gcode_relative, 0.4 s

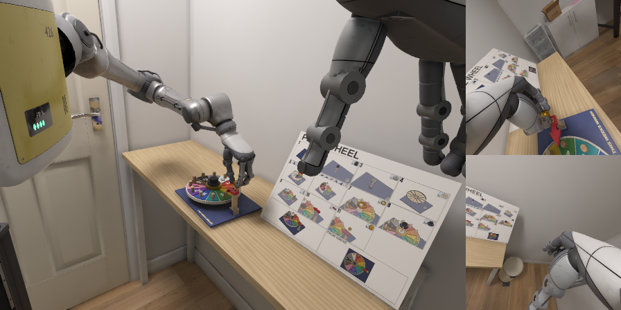R 515 -333 438, 0 0 -100, 100 0 0, 104, tips 9 -10 133, 25 112 135, 7 113 135, -11 113 131. L 509 226 124, 0 0 -100, -63 78 0, 12, tips 16 -37 134, 26 -65 135, 7 -65 135, -11 -47 60. Base. Camera 359 -525 519, 17 91 -38, 99 -16 5

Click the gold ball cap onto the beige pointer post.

T2 G91 G1 X-0.4 Y0.1 Z-3.3 A0.0 B0.0 C0.0 S0.0
T2 M100 (thumb) -0.5 -1.3 -0.9
T2 M100 (index) 0.1 1.1 0.1
T2 M100 (middle) 0.3 1.0 -0.3
